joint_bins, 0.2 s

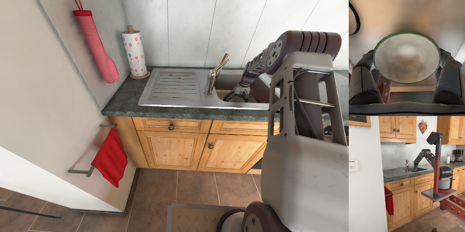R joints 16 58 65 3 50 -109, 1038 -201 740, 14 1 -99, -1 100 1, 122, tips 18 -71 147, 18 67 147, -18 67 147, -18 -63 147. Torso joints 284. Base. Camera 328 195 1260, 72 4 -69, 6 -100 0

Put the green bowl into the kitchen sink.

128 128 128 128 128 128 216 128 126 127 128 129 128 128 129 128 128 127 128 128 128 128 128
